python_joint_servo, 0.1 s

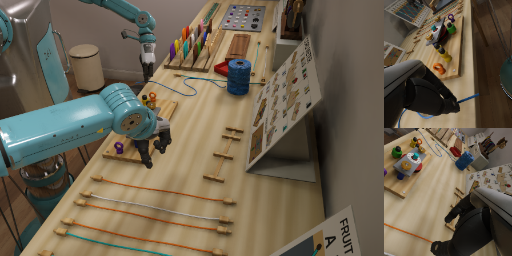R joints -4 81 1 119 96 -53 -30, 390 -340 152, 0 0 -100, 62 79 0, 25, tips 15 19 124, 15 75 125, 7 43 74. L joints 64 64 -84 99 110 -52 -62, 397 251 49, -10 -2 -99, -13 99 -1, 0, tips 15 -40 126, 17 -54 126, 7 -45 63. Torso joints 326. Base. Camera 376 -909 643, 14 79 -59, 98 -18 -1
right.servo_j([-0.067, 1.409, 0.015, 2.069, 1.668, -0.925, -0.530])
right.gripper.move(0.025)
right.move_thumb(0.015, 0.019, 0.124)
right.move_index(0.015, 0.075, 0.125)
right.move_middle(0.007, 0.043, 0.074)
left.servo_j([1.124, 1.110, -1.459, 1.730, 1.922, -0.906, -1.077])
left.gripper.move(0.000)
left.move_thumb(0.015, -0.040, 0.126)
left.move_index(0.017, -0.054, 0.126)
left.move_middle(0.007, -0.045, 0.063)
torso.move(0.326)
base.move(0.000, 0.000, 0.000)

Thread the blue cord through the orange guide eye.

right.servo_j([-0.065, 1.409, 0.014, 2.068, 1.668, -0.925, -0.531])
right.move_index(0.015, 0.074, 0.125)
left.servo_j([1.116, 1.123, -1.461, 1.753, 1.891, -0.833, -0.948])
left.move_thumb(0.016, -0.052, 0.122)
left.move_index(0.019, -0.041, 0.123)
